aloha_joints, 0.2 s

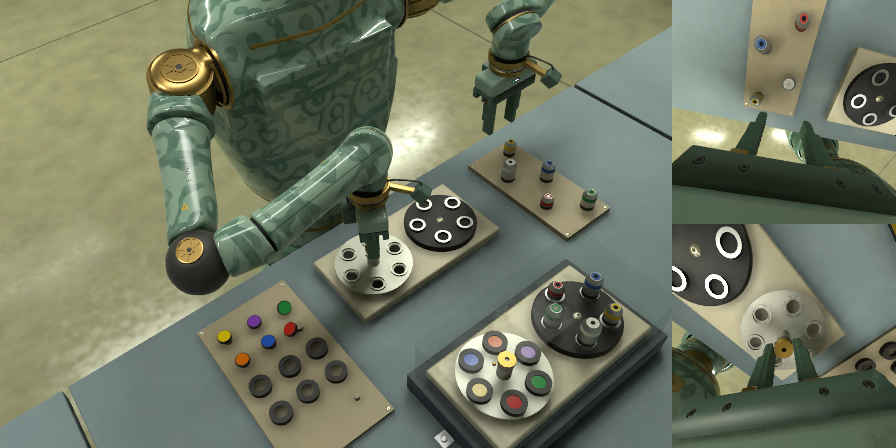R joints 80 30 -78 125 -147 126 168, 367 -90 932, 1 0 -100, 86 -51 0, 25. L joints 118 70 -107 144 128 -104 105, 316 261 985, -1 0 -100, 0 -100 0, 47. Torso joints 298. Camera 936 -494 1764, -58 34 -74, 58 81 -8
[2.057, 1.225, -1.860, 2.508, 2.229, -1.810, 1.830, 0.43, 1.398, 0.531, -1.363, 2.181, -2.562, 2.195, 2.928, 0.23, 0.298]

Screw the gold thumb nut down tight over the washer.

[2.058, 1.225, -1.860, 2.508, 2.229, -1.811, 1.830, 0.43, 1.398, 0.531, -1.364, 2.179, -2.562, 2.194, 2.928, 0.37, 0.298]
